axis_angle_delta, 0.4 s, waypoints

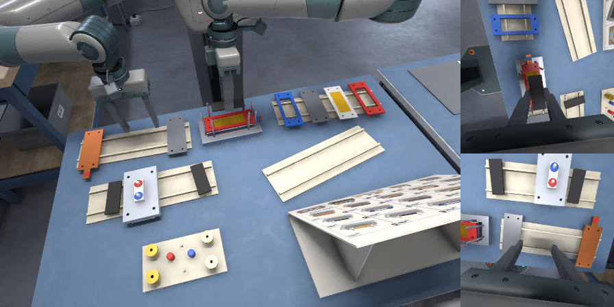R 437 -305 86, 0 0 -100, -3 -100 0, 76. L 450 -49 124, 12 -4 -99, 99 1 12, 35. Base. Camera 954 -120 603, -56 7 -82, 20 98 -5

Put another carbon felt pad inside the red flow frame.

right position: 0.0 0.0 0.0
left position: -0.1 -0.3 -4.5; rotation: -0.64 -0.74 0.21 1.3; gripper: 2.9
base: 0.0 0.0 0.0
